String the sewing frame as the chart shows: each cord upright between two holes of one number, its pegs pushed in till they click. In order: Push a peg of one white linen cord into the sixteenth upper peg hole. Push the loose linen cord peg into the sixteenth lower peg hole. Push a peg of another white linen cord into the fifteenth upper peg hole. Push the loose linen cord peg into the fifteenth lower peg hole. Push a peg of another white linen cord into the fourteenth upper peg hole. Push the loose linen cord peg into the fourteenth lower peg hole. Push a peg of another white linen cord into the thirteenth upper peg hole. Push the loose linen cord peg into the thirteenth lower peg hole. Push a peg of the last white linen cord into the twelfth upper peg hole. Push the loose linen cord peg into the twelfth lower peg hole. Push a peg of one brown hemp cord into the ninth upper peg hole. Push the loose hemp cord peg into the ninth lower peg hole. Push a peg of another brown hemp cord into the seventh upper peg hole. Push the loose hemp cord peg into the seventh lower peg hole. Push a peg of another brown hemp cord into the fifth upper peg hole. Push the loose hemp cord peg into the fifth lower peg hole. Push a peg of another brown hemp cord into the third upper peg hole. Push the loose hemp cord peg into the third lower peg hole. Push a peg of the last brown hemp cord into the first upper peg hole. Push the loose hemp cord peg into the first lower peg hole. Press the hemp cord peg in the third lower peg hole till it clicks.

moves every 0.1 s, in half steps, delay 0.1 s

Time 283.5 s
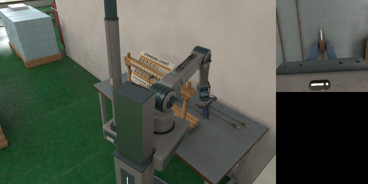C533 R627740540522594474425500434024e587610516

hold
hold
hold
R498500500
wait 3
R500500500500500500476
hold
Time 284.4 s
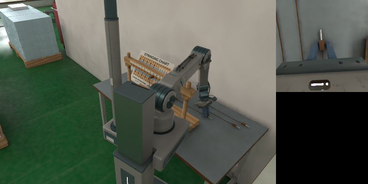C533 R627740540522594474425500434024e587610517

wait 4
R500498500
R500496502
R500490500
R502482498
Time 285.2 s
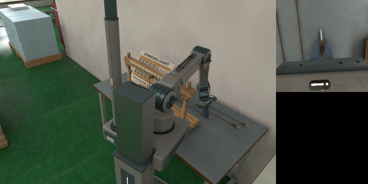C533 R627739540522594474425500434013e587609516

R502474498
R502464498
R502456498
R502446496
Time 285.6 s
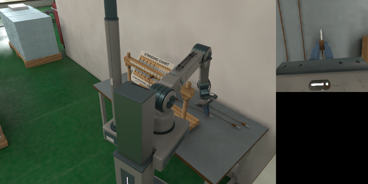C533 R627733540522594475425500434013e586603515

R502440496498500500500
R506430495
R508424495
R507418491
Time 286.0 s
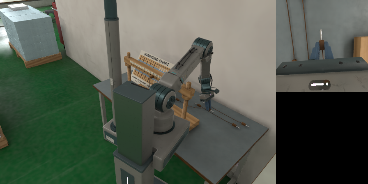C533 R628722539523594474425500434013e585595512

R507416491500500500500
R507416491
R509420491
R509426489500498500500
